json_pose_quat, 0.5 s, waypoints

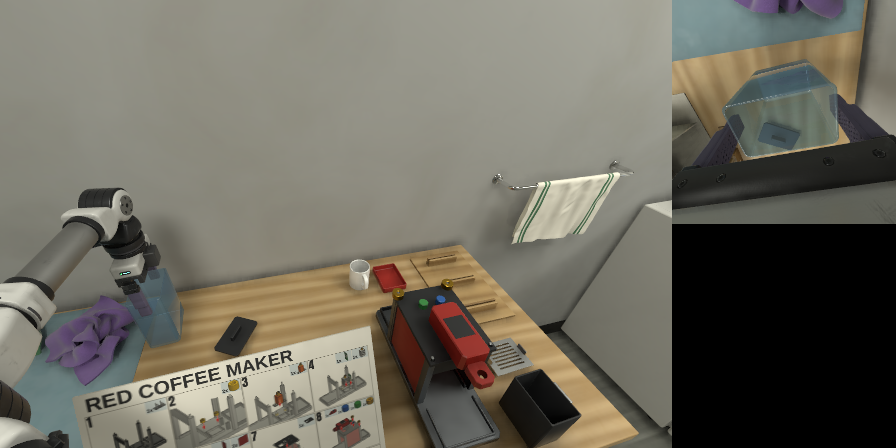R 809 279 172, 0 0 -100, 100 9 0, 104. Base. Camera 256 -20 679, 80 -19 -57, -23 -97 0
{"arm": {"position": [0.809, 0.279, 0.172], "rotation": [0.001, -0.675, -0.738, 0.001], "gripper": 0.104}, "base": [0.000, 0.000, 0.000]}

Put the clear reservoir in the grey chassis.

{"arm": {"position": [0.798, 0.221, 0.197], "rotation": [0.001, -0.598, -0.802, 0.001], "gripper": 0.094}}
